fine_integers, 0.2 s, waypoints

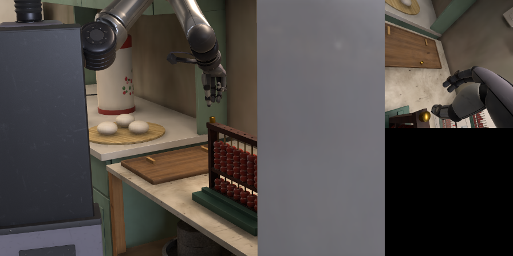R 35 -455 268, -1 0 -100, 82 -57 0, 36, tips 13 15 105, 20 63 106, 5 63 105, -8 34 55. Base. Camera -1583 -54 628, 95 -20 -25, -22 -98 -3
3508,-45459,26790,-27823,-14583,107,3564,1271,1496,10477,1952,6321,10575,514,6319,10505,-844,3370,5515,0,0,0

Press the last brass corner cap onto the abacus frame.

8786,-47190,26318,-27819,-14593,92,3602,1283,1489,10478,1949,6329,10573,514,6327,10501,-842,3370,5525,3,-4,2
